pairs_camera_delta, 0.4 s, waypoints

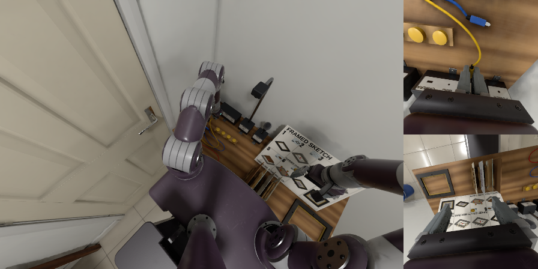R 403 191 569, 0 45 90, -74 -60 30, 94. L 97 -125 1036, 14 29 95, -73 -61 30, 10. Base. Camera 928, 0 -44 -90

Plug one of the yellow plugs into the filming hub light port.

R: position x=+0 y=+0 z=+0 rotation rx=+0.0 ry=+0.0 rz=+0.0 | L: position x=+6 y=-6 z=+3 grip=-10 | base forward=+0 left=+0 turn_left=+0.0
